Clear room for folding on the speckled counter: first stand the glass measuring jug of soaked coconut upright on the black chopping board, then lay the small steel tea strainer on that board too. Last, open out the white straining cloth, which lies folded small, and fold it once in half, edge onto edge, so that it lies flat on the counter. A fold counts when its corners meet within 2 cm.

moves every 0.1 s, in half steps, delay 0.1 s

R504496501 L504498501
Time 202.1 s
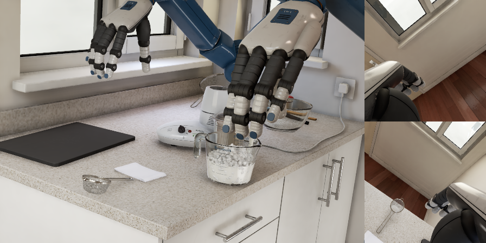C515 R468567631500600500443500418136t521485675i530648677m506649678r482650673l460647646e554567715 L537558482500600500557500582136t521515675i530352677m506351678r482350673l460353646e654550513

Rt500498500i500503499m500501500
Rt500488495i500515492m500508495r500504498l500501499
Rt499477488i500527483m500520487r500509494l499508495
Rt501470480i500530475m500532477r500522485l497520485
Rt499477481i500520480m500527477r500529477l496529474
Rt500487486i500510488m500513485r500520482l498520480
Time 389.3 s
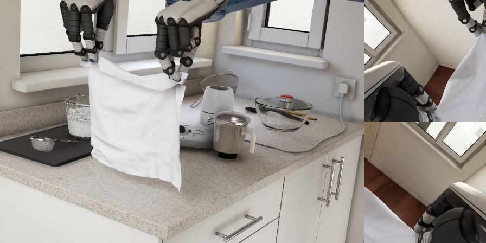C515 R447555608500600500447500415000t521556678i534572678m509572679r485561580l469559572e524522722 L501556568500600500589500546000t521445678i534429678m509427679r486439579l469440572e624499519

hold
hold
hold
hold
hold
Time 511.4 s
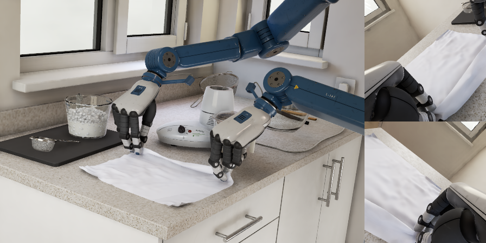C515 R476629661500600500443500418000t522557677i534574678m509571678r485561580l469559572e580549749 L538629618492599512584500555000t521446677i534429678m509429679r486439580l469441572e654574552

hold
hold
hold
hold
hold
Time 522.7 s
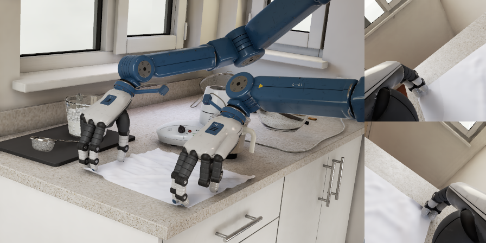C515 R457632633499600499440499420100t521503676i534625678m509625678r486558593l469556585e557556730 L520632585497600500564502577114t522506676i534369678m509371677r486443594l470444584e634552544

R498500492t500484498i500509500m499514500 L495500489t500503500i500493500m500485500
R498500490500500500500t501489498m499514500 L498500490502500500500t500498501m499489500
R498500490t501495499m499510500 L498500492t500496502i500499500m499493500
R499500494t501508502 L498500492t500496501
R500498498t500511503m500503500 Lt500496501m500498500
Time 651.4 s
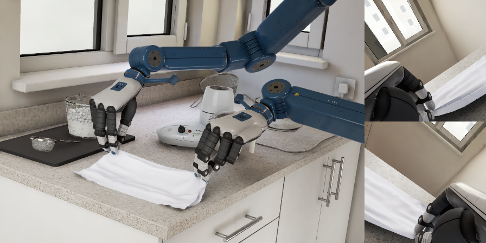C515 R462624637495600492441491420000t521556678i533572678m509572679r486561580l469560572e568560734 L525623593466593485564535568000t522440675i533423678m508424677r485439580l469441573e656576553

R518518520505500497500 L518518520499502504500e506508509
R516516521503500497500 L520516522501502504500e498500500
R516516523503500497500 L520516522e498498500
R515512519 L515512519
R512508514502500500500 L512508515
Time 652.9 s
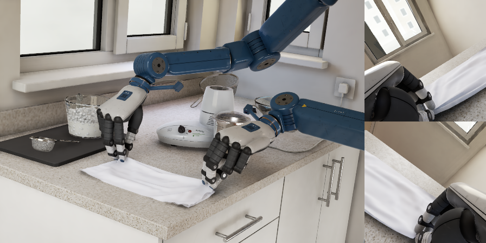C515 R467631644498600497441497420000t521556678i533572678m509572679r486561580l469560572e571559737 L531630600462591485564537567000t522440675i533423678m508424677r485439580l469441573e660579555

hold
hold
hold
hold
hold
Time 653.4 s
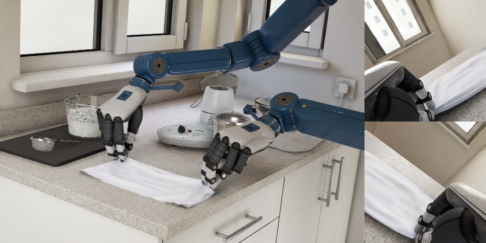C515 R467631644498600497441497420000t521556678i533572678m509572679r486561580l469560572e571559737 L530630600462591485564537567000t522440675i533423678m508424677r485439580l469441573e660579555

hold
hold
hold
hold
hold
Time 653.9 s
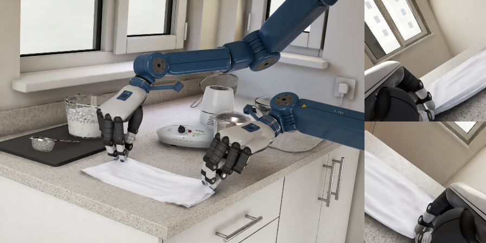C515 R467631644498600497441497420000t521556678i533572678m509572679r486561580l469560572e571559737 L530630600462591485564537567000t522440675i533423678m508424677r485439580l469441573e660579555

hold
hold
hold
hold
hold
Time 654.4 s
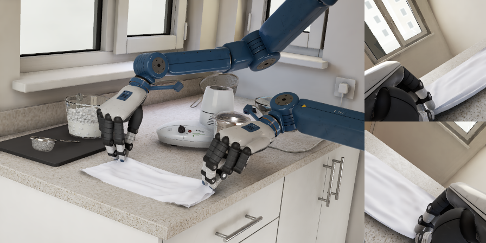C515 R467631644498600497441497420000t521556678i533572678m509572679r486561580l469560572e571559737 L530630600462591485564537567000t522440675i533423678m508424677r485439580l469441573e660579555

hold
hold
hold
hold
hold
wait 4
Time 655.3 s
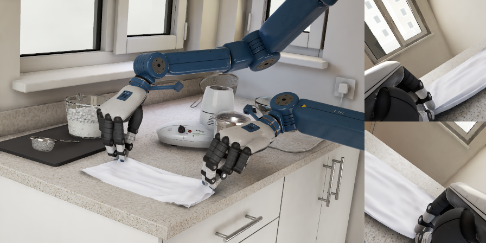C515 R467631644498600497441497420000t521556678i533572678m509572679r486561580l469560572e571559737 L530630600462591485564537567000t522440675i533423678m508424677r485439580l469441573e660579555

hold
hold
hold
hold
hold
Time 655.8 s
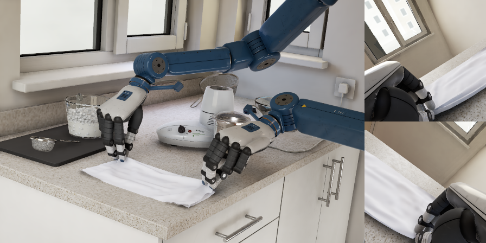C515 R467631644498600497441497420000t521556678i533572678m509572679r486561580l469560572e571559737 L530630600462591485564537567000t522440675i533423678m508424677r485439580l469441573e660579555

hold
hold
hold
hold
hold
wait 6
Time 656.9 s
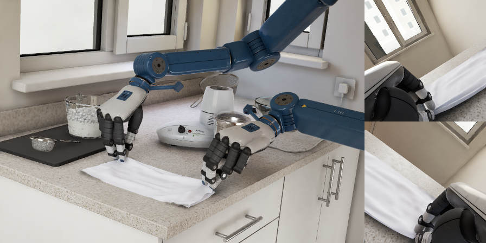C515 R467631644498600497441497420000t521556678i533572678m509572679r486561580l469560572e571559737 L530630600462591485564537567000t522440675i533423678m508424677r485439580l469441573e660579555

hold
hold
hold
hold
hold
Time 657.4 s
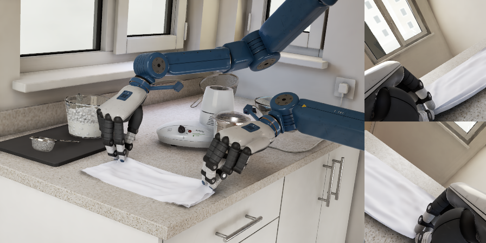C515 R467631644498600497441497420000t521556678i533572678m509572679r486561580l469560572e571559737 L530630600462591485564537567000t522440675i533423678m508424677r485439580l469441573e660579555

hold
hold
hold
hold
hold
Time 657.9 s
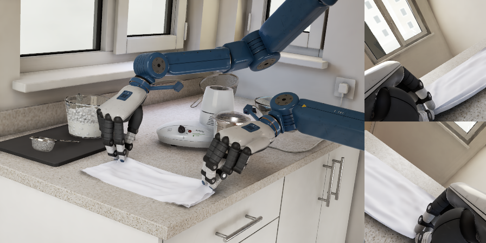C515 R467631644498600497441497420000t521556678i533572678m509572679r486561580l469560572e571559737 L530630600462591485564537567000t522440675i533423678m508424677r485439580l469441573e660579555

hold
hold
hold
hold
hold
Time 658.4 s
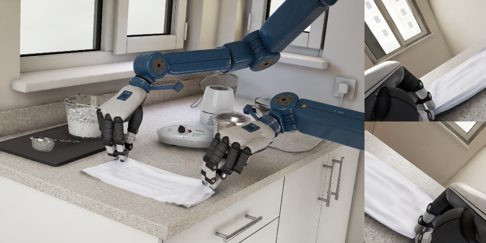C515 R467631644498600497441497420000t521556678i533572678m509572679r486561580l469560572e571559737 L530630600462591485564537567000t522440675i533423678m508424677r485439580l469441573e660579555

hold
hold
hold
hold
hold
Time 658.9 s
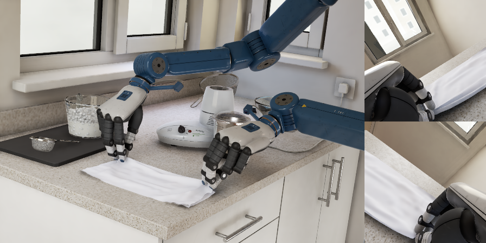C515 R467631644498600497441497420000t521556678i533572678m509572679r486561580l469560572e571559737 L530630600462591485564537567000t522440675i533423678m508424677r485439580l469441573e660579555

hold
hold
hold
hold
hold
